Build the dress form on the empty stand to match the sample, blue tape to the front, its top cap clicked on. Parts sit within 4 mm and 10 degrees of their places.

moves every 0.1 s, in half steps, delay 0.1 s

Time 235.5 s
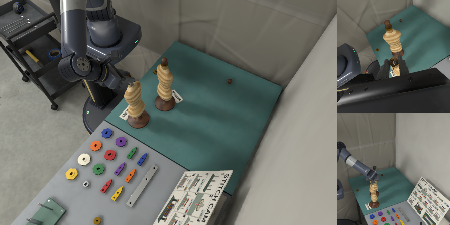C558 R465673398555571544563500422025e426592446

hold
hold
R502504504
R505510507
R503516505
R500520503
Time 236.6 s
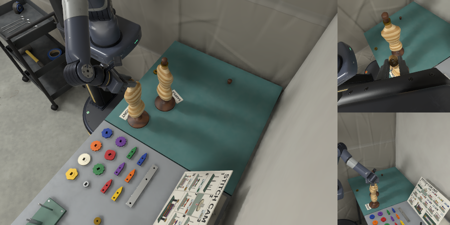C558 R466681399555571544563500422025e427594443

R500508500500500500515
R500504500500500500514
hold
hold
hold
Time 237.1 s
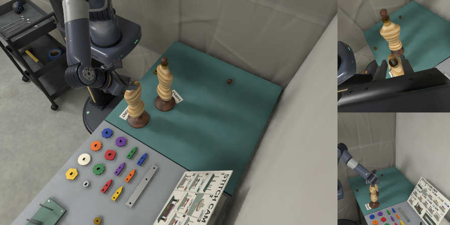C558 R466683399555571544563500422039e427594442

hold
R491480498
R486464498501498498500
R504460527500496497500
R531466563503494497500
R542486593501490498500
R539514606501488498508
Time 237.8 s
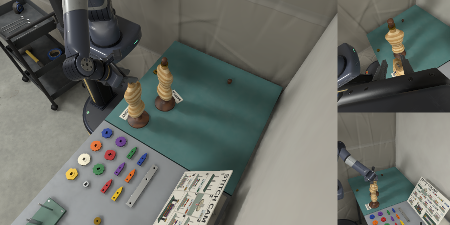C558 R469675407555569547565500424039e428588452

R528534613500486500500
R518548612500486500500
R516558608500486500500
R519564605500486500500
R522568597500486500500
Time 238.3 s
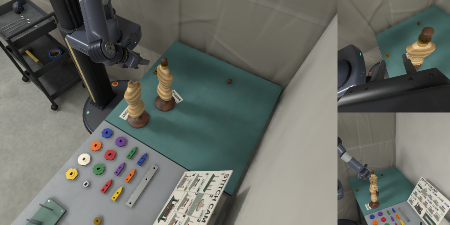C558 R476687437548569554575500433047e432584461

R523572590500486500500
R522580582500488500500
R519590574499488502500
R514598564499488502500
R512600557499488502500
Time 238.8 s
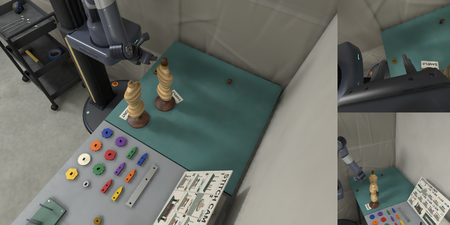C558 R482709460541570559582500443047e445592451

R510598547499490502500
R509590539497492500500
R504572527
R500550516500498500500
R499532507500498500500
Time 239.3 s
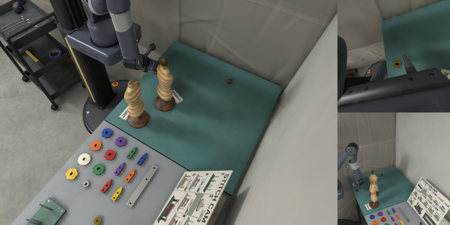C558 R484733470536570561586500449047e460608438

R500520503
R499510502
R499506502
hold
R500500500
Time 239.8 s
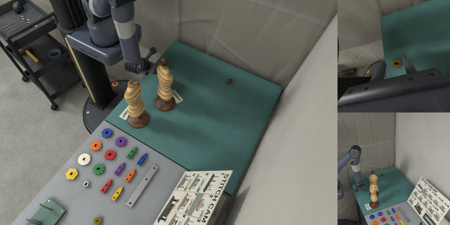C558 R484737471535570561587500450047e462611436

hold
hold
R502516504500502500500
R505532507500504500500
R503536505
R500530503
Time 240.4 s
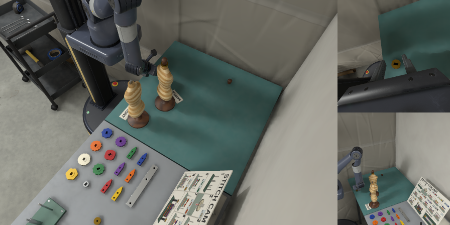C558 R485743472536570561586500449047e465617434

R499522502
R499514502
R497510500
R497506500
hold
